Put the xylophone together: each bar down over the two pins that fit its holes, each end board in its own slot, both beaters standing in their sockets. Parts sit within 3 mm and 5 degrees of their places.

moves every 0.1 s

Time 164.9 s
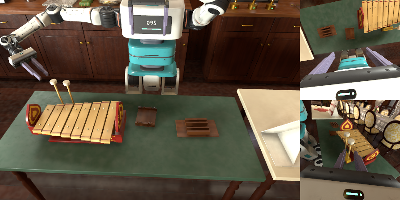C543 R359662471574548453446500416032e365609547 L498602468500600500400500506128e566565463

R499496501e500500499
Re500501499
hold
hold
hold
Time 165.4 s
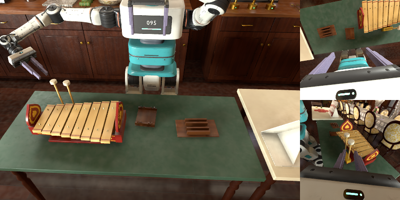C543 R359662471574548453446501416032e365609547 L498602468500600500400500506128e566565463

hold
hold
hold
hold
hold
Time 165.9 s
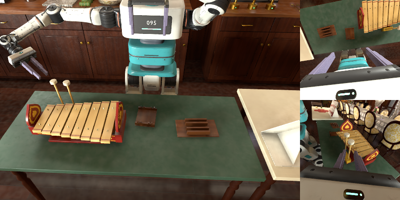C543 R359662471574548453446501416032e365609547 L498602468500600500400500506128e566565463

done
